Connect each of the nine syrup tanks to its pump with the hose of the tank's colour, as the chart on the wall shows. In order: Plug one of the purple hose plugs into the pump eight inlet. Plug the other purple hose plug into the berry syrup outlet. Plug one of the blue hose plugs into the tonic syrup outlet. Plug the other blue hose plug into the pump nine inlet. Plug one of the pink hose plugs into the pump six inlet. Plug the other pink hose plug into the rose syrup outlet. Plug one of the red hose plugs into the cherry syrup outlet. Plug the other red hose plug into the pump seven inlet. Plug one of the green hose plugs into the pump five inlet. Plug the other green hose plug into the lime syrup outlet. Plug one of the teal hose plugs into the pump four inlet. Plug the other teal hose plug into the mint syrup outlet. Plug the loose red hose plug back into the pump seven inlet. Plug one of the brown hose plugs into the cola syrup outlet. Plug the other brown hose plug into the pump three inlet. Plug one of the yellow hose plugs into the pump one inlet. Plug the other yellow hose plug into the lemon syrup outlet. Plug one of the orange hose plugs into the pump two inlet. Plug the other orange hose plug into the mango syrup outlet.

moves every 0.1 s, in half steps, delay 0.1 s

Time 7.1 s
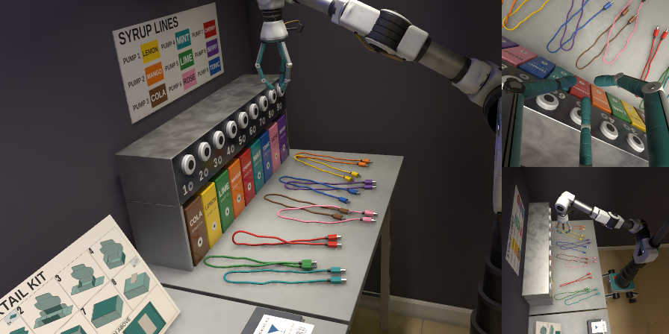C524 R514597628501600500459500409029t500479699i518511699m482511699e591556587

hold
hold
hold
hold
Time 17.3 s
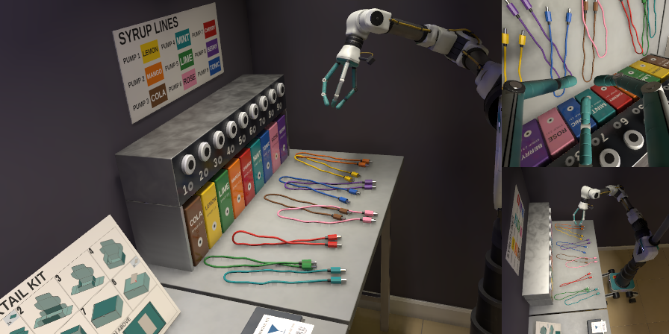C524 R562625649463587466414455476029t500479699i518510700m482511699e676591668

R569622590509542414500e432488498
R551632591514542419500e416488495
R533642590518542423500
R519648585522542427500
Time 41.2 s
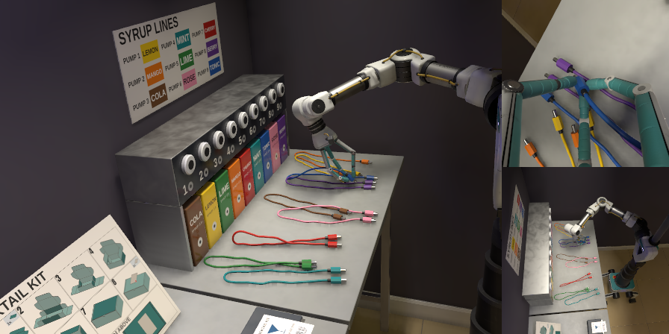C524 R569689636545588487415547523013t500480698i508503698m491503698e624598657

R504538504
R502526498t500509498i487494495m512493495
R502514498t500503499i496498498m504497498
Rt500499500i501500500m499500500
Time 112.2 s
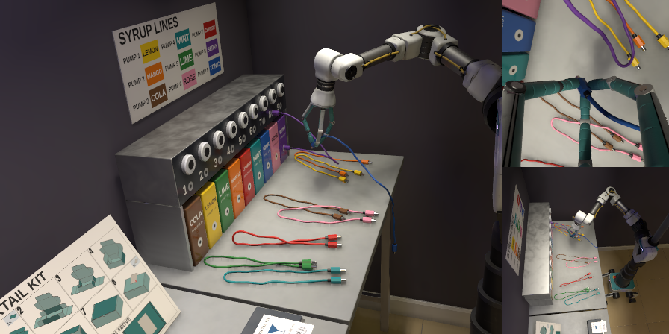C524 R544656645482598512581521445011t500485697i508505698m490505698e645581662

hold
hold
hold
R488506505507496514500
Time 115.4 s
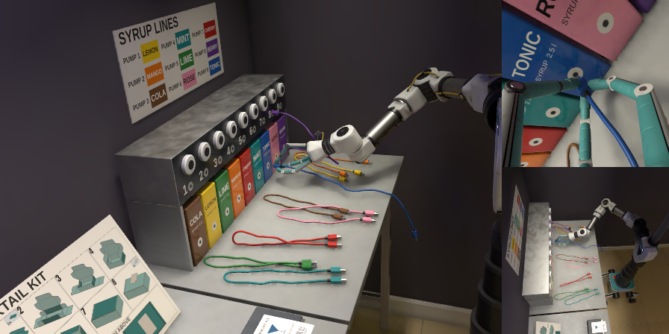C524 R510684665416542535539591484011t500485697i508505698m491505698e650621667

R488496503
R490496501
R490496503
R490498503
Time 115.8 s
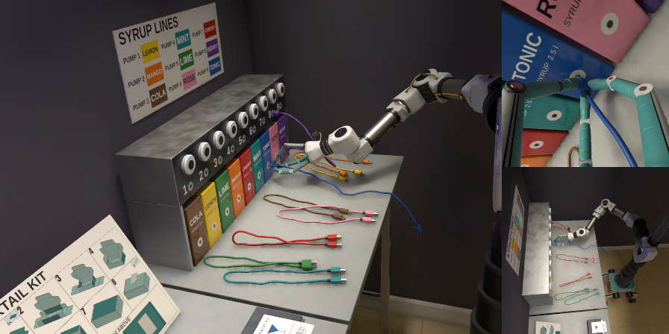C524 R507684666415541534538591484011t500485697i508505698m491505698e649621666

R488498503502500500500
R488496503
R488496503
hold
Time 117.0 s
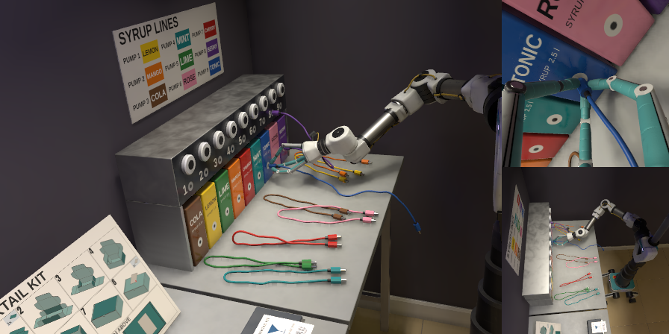C524 R505684667415541534538591485011t500485697i508505698m491506698e647622666

R479494509t500532486i458475473m542475474
R477494511t500531487i458474473
R475496511m542473473
R475496513
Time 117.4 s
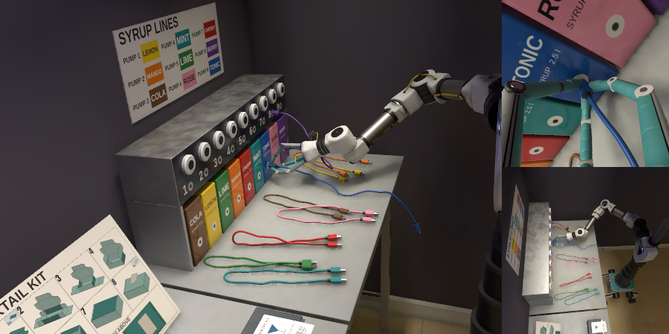C524 R504684668415541534538591485010t500487696i507507698m491507698e646622666

Rt500530487i460473474m542474473
hold
R492498504
R500498500
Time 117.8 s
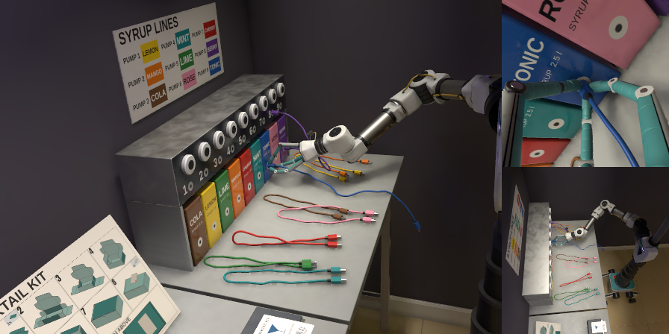C524 R503684668415541534538591485010t500488695i507509698m492508698e645622665

R504500496
R508500494
hold
hold
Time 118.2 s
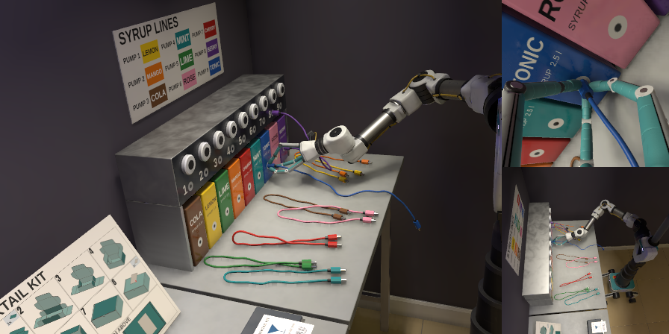C524 R503684668415541534538591485010t500487695i507508698m492508698e646622665

hold
hold
hold
Ri460474474m541475474
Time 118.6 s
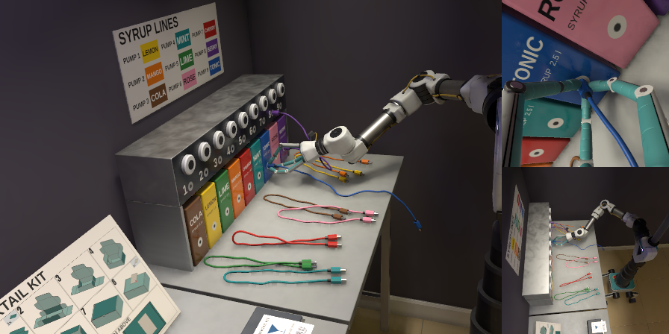C524 R504684668415541534538591485010t500487695i507507698m492507698e646622666

hold
hold
hold
hold
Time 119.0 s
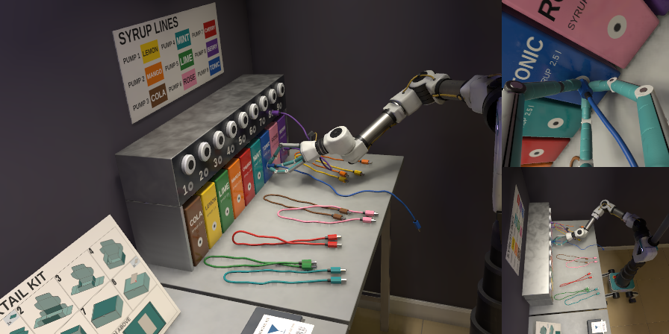C524 R504684668415540535538591485010t500487696i507507698m492507698e646622666

hold
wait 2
R502498496
R498496498t500524491i469480483m532480482
Rt500508497i489493495m512493495
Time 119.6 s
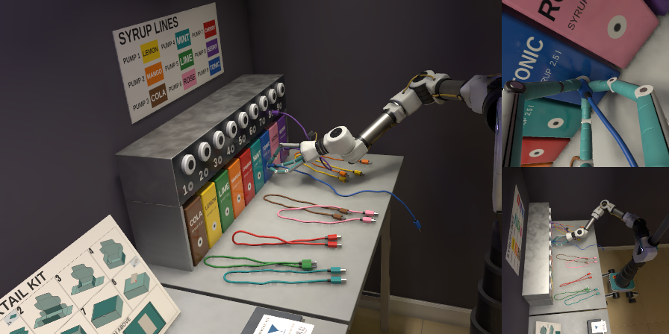C524 R504684668415540535538591485010t500487696i507507698m492507698e646622666

Rt500499500i501500500m499500500
Rt500499500i501500500m499500500
Rt500499500i501500500m499501500
R498498498t500498500i501501500m499501500
Rt500494501i506503500m494503500
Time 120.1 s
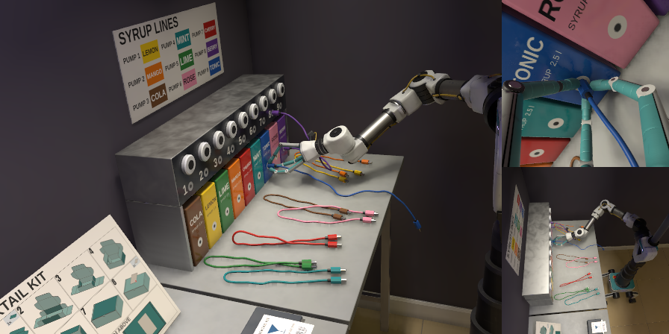C524 R503684668415541534538591485015t500485696i509509698m489509699e646622666

Rt500489502i511504500m491504500
Rt500486504i510503501
Rt500485504i506501501m495501500
R500492498t500484505m498500501
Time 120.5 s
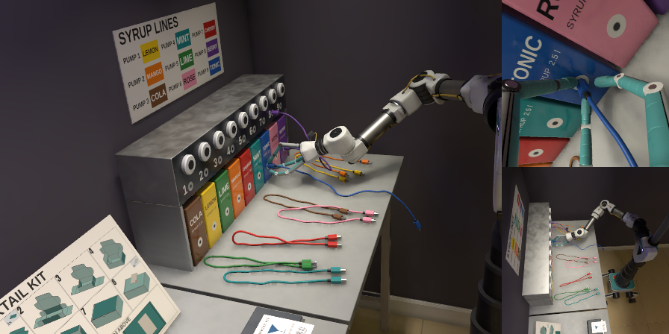C524 R504684668416541534538591485030t500480696i519512699m481512699e646622665

R512484493t500483504
R531472486t500482504
R553460475t500483503
R574454468498500500500
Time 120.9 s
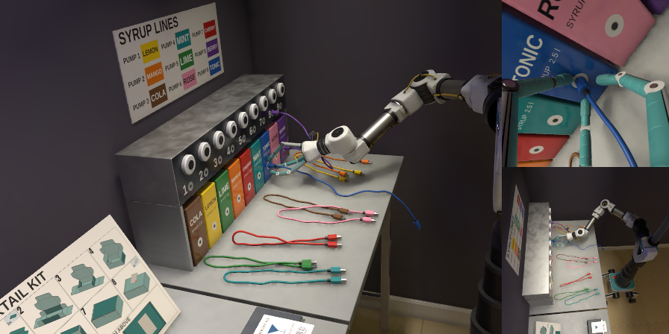C524 R505684667416541534538591485038t500473699i521512699m479513700e648621666

R592444457484506497500t500506499e577462516
R605432454466514494500t500506498i498498500m503498500
R615416446449524485500t500511498
R625406441437530475500t500513499
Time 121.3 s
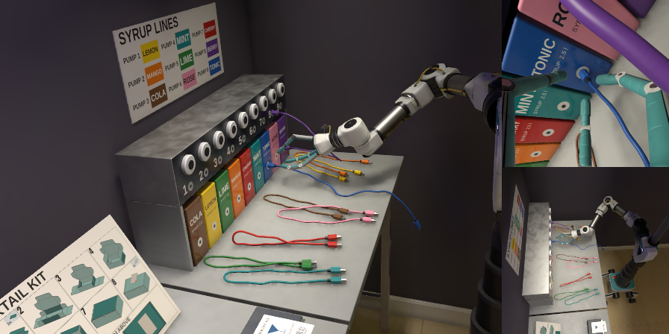C524 R518676662417544534538590478042t500465700i520512699m480512700e659616669

R628396433432536466500t500505499i495497499m506496498
R628392425428542460500t500515496i478488493m522487492
R621390414428548454500t500503500i500501500m499500500
R615394404429554450500t500508499i493496498m506496498e494408492
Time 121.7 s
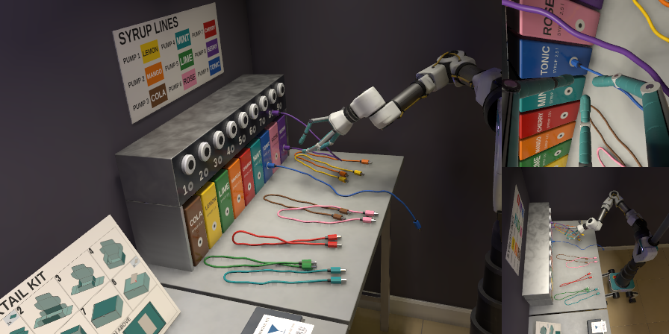C524 R537662654430565529542571443020t500477698i512507698m490506697e671606670

R606412388433558446500t500497503i512507504m487508504
R597442375437564443500t500498501i507504502
R579500374443568441500
R558556387449570439500t500499500e401458483
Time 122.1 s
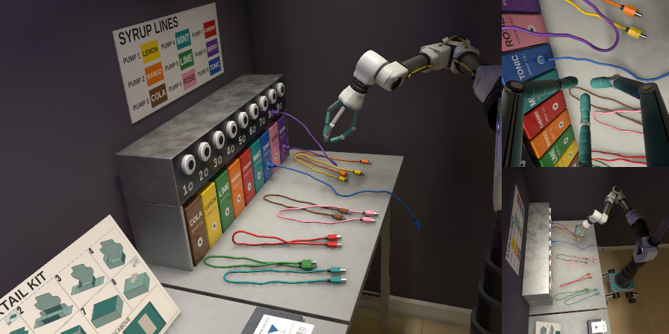C524 R556650639456588517533534412024t500480699i515509699m485509699e668593668

R535602414457572440500e391484482
R517624439463572440500e385504480
R504622462473572442500e391518480
R497606478479568449500e401524479
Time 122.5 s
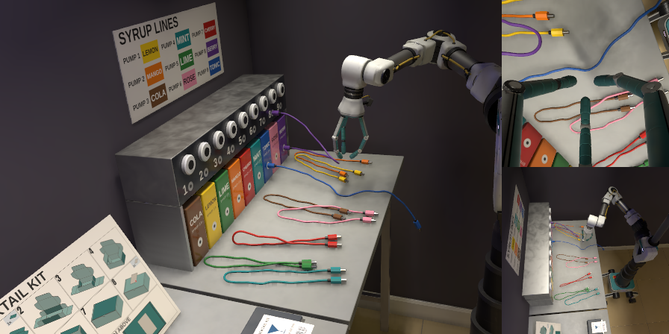C524 R566663624491600504503504400029t500479699i518510699m482511700e652588665

R497580486488564463500
R498554492497556480500
R500530494503540490500
hold
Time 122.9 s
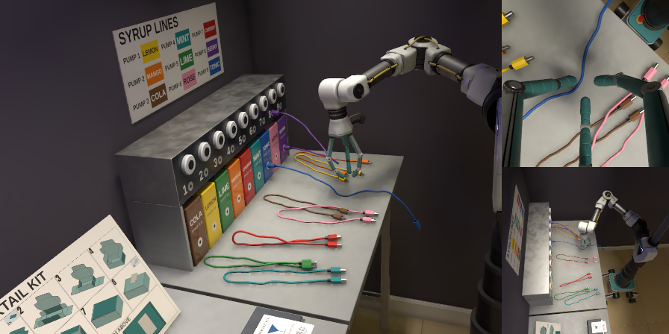C524 R567678620514599494469498405029t500479699i518510699m482511700e639591662

R500502498502510500500
hold
hold
hold
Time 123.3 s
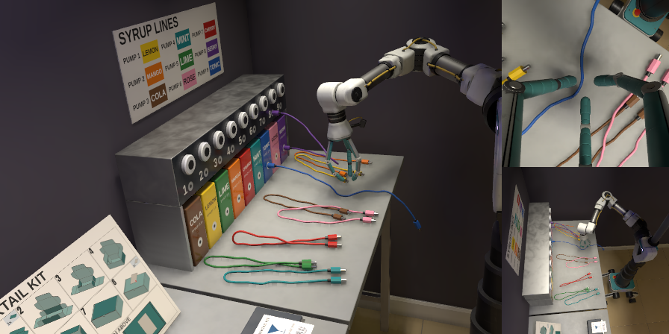C524 R567679620515599494460500409029t500479699i518510699m482511700e638591662

R490520499500498502500
R478544503502496504500
R474566505502492506500
R476574505504492508500e482532499
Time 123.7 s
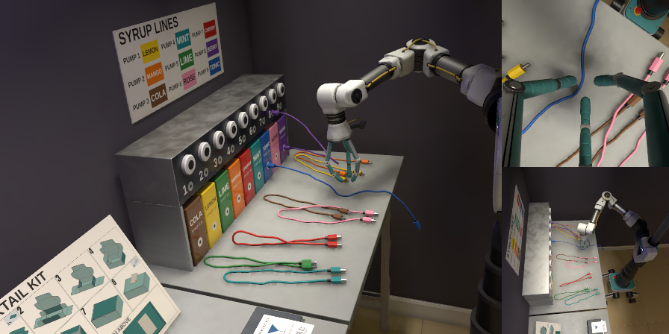C524 R565682621514599494460500408029t500479699i518510699m482511700e637592662

R484566501
R492554500
R498538498
R500526498t500502500i498499500m502499500
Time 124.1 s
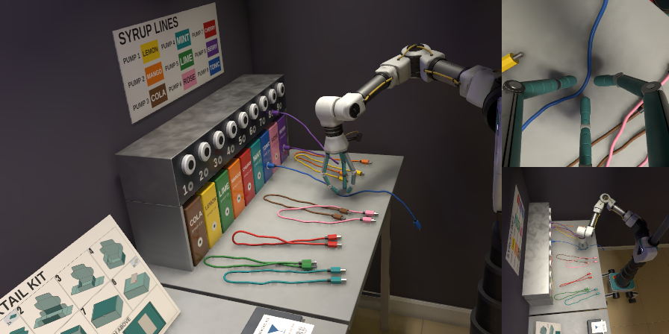C524 R562692621511599495463500407029t500479699i518510699m482511700e635597662

R500514498t500505500i496497500m504497500
hold
Rt500505500i496498500m504498500
Rt500505500i496498500m504498500
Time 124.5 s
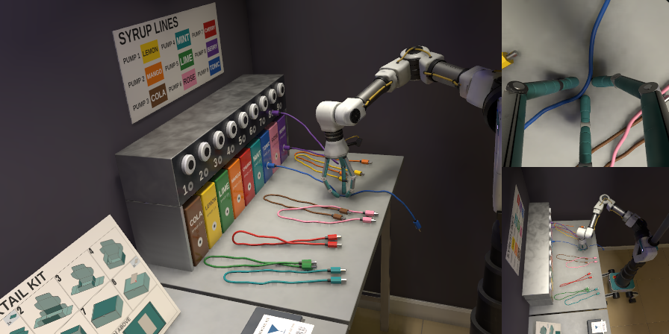C524 R562696621510599496463500407021t500484699i515508699m485508699e634598662

Rt500505500i496498500
Rt500505500i496498500m503498501
Rt500505500i496498500m503498501
Rt500505500i496498500m503498501
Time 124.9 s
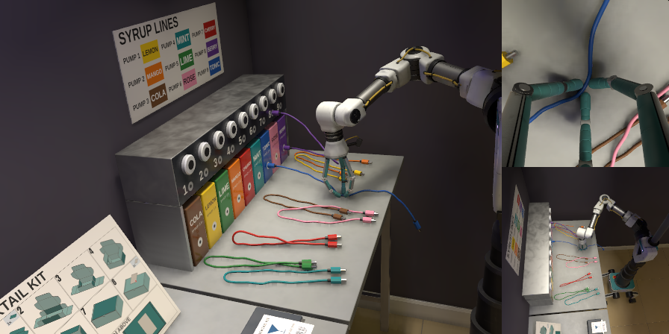C524 R561696621510599496463500407010t500490699i510506699m489506699e634598662

Rt500505500i496497500m504498500
Rt500506500i495497500m505497500
Rt500507499i494496499
Rt500502499i493496499
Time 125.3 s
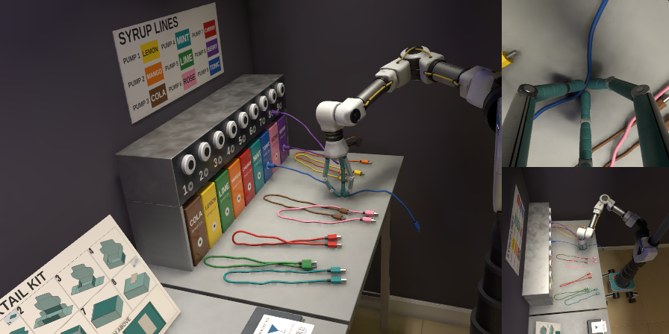C524 R561696622510599496463500407006t500493701i508505701m490506700e634598662

Rt500505498i496497498m503498499
Rt500511496i488493495m511493496
Rt500517493i480489490m518489491
Rt500521491i476486488m523486489
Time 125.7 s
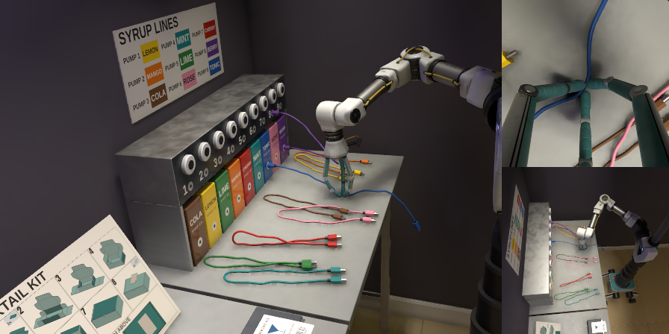C524 R561696622510599496463500407005t500493701i507504701m490506700e634598662

hold
hold
R502498496
R502490498
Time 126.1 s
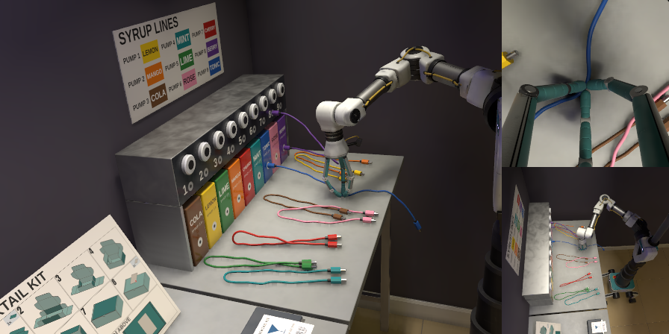C524 R562696622510599496463500407003t500495699i507505700m491505700e634598662

R496476498502504502500
R488462499502508504500
R472450500504512508500t500513495i484489492m516491493
R458446502505516510500t500509497i489492495m511494496
